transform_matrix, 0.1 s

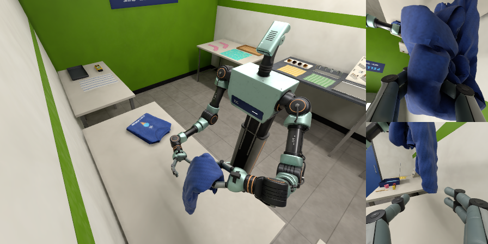R 603 16 1049, 37 93 0, 93 -37 0, 69, tips 0 -44 146, 12 42 146, -12 42 146. L 608 200 1297, 29 -88 -38, 91 38 -18, 11, tips 0 11 142, 12 -17 147, -12 -17 146. Base. Camera 912 438 1895, -44 -61 -67, -81 59 0
right matrix: 0.000 0.927 0.374 0.603 0.000 -0.374 0.927 0.016 1.000 0.000 0.000 1.049; gripper: 0.069; thumb: 0.000 -0.044 0.146; index: 0.012 0.042 0.146; middle: -0.012 0.042 0.146
left matrix: -0.307 0.906 0.292 0.608 0.290 0.381 -0.878 0.200 -0.906 -0.184 -0.380 1.297; gripper: 0.011; thumb: 0.000 0.011 0.142; index: 0.012 -0.017 0.147; middle: -0.012 -0.017 0.146
base: 0.000 0.000 0.000

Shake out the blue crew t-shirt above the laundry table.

right matrix: -0.001 0.937 0.348 0.601 0.001 -0.348 0.937 0.016 1.000 0.001 0.000 1.049; gripper: 0.070; index: 0.012 0.043 0.146; middle: -0.012 0.043 0.146
left matrix: -0.279 0.932 0.233 0.609 0.318 0.319 -0.893 0.205 -0.906 -0.175 -0.385 1.297; gripper: 0.000; thumb: 0.000 -0.009 0.130; index: 0.012 0.007 0.136; middle: -0.012 0.006 0.136
